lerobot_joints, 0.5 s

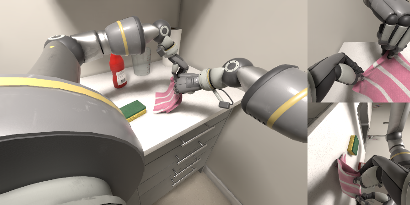R joints 110 -17 -85 61 122 -48 -104, 536 375 89, 28 64 -72, -89 45 6, 0, tips 11 35 104, 14 46 106, 6 38 53, -9 36 47, -18 35 43. L joints -24 94 56 97 106 -68 -25, 583 446 90, -10 6 -99, -82 56 12, 0, tips 12 -36 104, 19 -44 106, 3 -44 106, -10 -38 103, -23 -40 92. Torso joints 163. Camera 242 74 359, 41 68 -61, 86 -52 0
{"right_j1.pos": 110.4, "right_j2.pos": -17.3, "right_j3.pos": -84.9, "right_j4.pos": 60.9, "right_j5.pos": 122.4, "right_j6.pos": -48.3, "right_j7.pos": -104.0, "right_grip.pos": 0, "right_thumb_x.pos": 11.3, "right_thumb_y.pos": 34.5, "right_thumb_z.pos": 104.3, "right_index_x.pos": 13.7, "right_index_y.pos": 45.7, "right_index_z.pos": 105.8, "right_middle_x.pos": 5.6, "right_middle_y.pos": 37.7, "right_middle_z.pos": 53.0, "right_ring_x.pos": -9.0, "right_ring_y.pos": 35.7, "right_ring_z.pos": 46.9, "right_little_x.pos": -18.5, "right_little_y.pos": 35.3, "right_little_z.pos": 43.0, "left_j1.pos": -24.2, "left_j2.pos": 93.9, "left_j3.pos": 55.7, "left_j4.pos": 97.2, "left_j5.pos": 105.9, "left_j6.pos": -68.4, "left_j7.pos": -25.2, "left_grip.pos": 0, "left_thumb_x.pos": 11.9, "left_thumb_y.pos": -35.6, "left_thumb_z.pos": 104.2, "left_index_x.pos": 19.0, "left_index_y.pos": -44.2, "left_index_z.pos": 106.2, "left_middle_x.pos": 3.2, "left_middle_y.pos": -43.8, "left_middle_z.pos": 106.3, "left_ring_x.pos": -10.3, "left_ring_y.pos": -37.9, "left_ring_z.pos": 102.5, "left_little_x.pos": -23.1, "left_little_y.pos": -40.3, "left_little_z.pos": 92.0, "t1.pos": 163.2}

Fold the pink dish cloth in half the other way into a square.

{"right_j1.pos": 105.5, "right_j2.pos": -14.7, "right_j3.pos": -84.5, "right_j4.pos": 54.9, "right_j5.pos": 121.5, "right_j6.pos": -52.8, "right_j7.pos": -114.2, "right_grip.pos": 0, "right_thumb_x.pos": 20.4, "right_thumb_y.pos": 76.7, "right_thumb_z.pos": 73.1, "right_index_x.pos": 24.8, "right_index_y.pos": 2.9, "right_index_z.pos": 71.0, "right_middle_x.pos": 5.6, "right_middle_y.pos": 37.0, "right_middle_z.pos": 53.4, "right_ring_x.pos": -9.1, "right_ring_y.pos": 36.0, "right_ring_z.pos": 46.6, "right_little_x.pos": -18.0, "right_little_y.pos": 34.4, "right_little_z.pos": 43.6, "left_j1.pos": -32.4, "left_j2.pos": 101.6, "left_j3.pos": 51.2, "left_j4.pos": 94.4, "left_j5.pos": 111.0, "left_j6.pos": -50.4, "left_j7.pos": -26.9, "left_grip.pos": 0, "left_thumb_x.pos": 20.5, "left_thumb_y.pos": -77.9, "left_thumb_z.pos": 72.6, "left_index_x.pos": 14.6, "left_index_y.pos": -15.3, "left_index_z.pos": 88.6, "left_middle_x.pos": 4.5, "left_middle_y.pos": -28.1, "left_middle_z.pos": 96.9, "left_ring_x.pos": -10.3, "left_ring_y.pos": -38.7, "left_ring_z.pos": 102.5, "left_little_x.pos": -23.1, "left_little_y.pos": -40.3, "left_little_z.pos": 92.0, "t1.pos": 163.6}
